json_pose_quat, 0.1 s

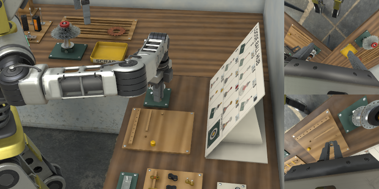R 490 -127 93, 0 0 -100, 75 66 0, 14. L 319 121 324, 0 0 -100, 0 100 0, 110. Base. Camera 1 -1300 1046, 28 75 -60, 93 -36 -3
{"right": {"position": [0.490, -0.127, 0.093], "rotation": [0.001, -0.409, -0.912, -0.001], "gripper": 0.014}, "left": {"position": [0.319, 0.121, 0.324], "rotation": [0.000, 0.000, 1.000, 0.000], "gripper": 0.110}, "base": [0.000, 0.000, 0.000]}

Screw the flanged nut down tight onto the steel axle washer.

{"right": {"position": [0.501, -0.099, 0.121], "rotation": [0.002, -0.266, -0.964, -0.001], "gripper": 0.009}}
